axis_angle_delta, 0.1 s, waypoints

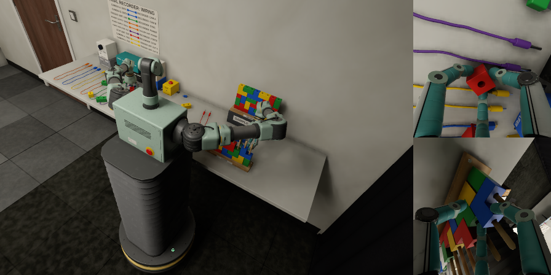R 396 -364 130, -56 1 -83, -83 0 56, 43, tips 0 -37 147, 22 12 147, -23 12 147. L 536 674 20, 16 16 -97, 70 68 22, 31, tips 0 21 144, 22 -11 146, -22 -11 145. Base. Camera -575 -573 1069, 65 32 -69, 52 -85 10

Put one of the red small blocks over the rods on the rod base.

right position: -0.1 0.0 0.1; rotation: -0.94 -0.23 0.25 0.1; gripper: 2.8; thumb: 0.0 0.0 0.0; index: -1.1 0.0 -0.3; middle: 1.3 -0.1 -0.4
left position: -0.1 0.0 0.2; rotation: -0.69 0.66 0.30 0.2; gripper: 1.6; thumb: 0.0 -0.3 -0.1; index: -1.5 0.3 -0.5; middle: 1.5 0.2 -0.5
base: 0.0 0.0 0.0
